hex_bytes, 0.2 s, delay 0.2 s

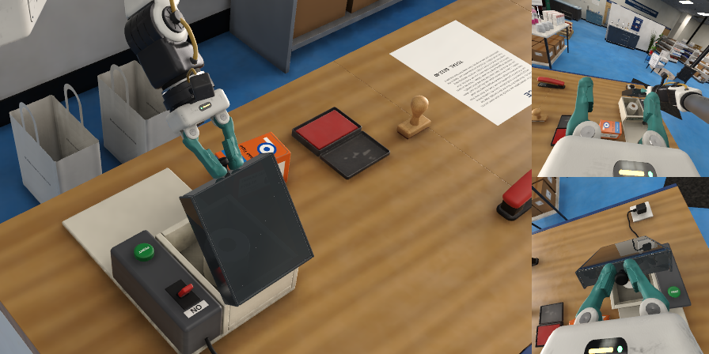R -1 723 758, 51 64 -58, -76 0 -65, 11. L 27 539 1106, 49 7 -87, -87 -5 -50, 72. Camera 951, 5 70 71, 100 -7 0

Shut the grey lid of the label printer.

66F7F6808800800800E4D800800800800800800000
